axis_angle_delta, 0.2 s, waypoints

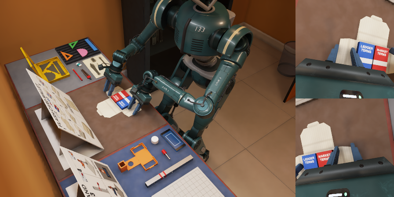R 464 -244 17, 50 1 -87, -11 -99 -7, 37. L 453 -46 17, 52 -11 -85, -10 -99 6, 38. Base. Camera 1020 705 1032, -47 -53 -71, -74 67 -1

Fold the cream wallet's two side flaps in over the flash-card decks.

right position: 0.1 0.4 0.6; rotation: 1.00 0.08 0.03 1.3; gripper: 3.6
left position: -0.1 -0.4 0.4; rotation: -0.90 0.27 -0.33 1.9; gripper: 3.6
base: 0.0 -0.1 0.0
